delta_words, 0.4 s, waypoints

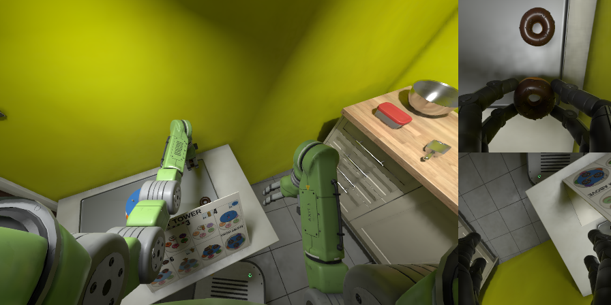R 198 598 226, 0 100 0, -100 0 8, 126, tips 18 -74 147, 18 74 147, -18 74 147, -18 -74 147. L -195 791 500, 0 100 1, -36 -1 93, 37, tips 18 26 146, 18 -27 146, -18 -27 147, -18 27 146. Base. Camera 878, 0 81 58, 100 0 0

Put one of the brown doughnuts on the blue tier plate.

R right 0 tipaway 0t500500500i500500500m500500500r500500500 L left 70 up 49 near 53 tipnear 1 cw 8 close 15t500498499i500503499m500504499r500496499 B500500500
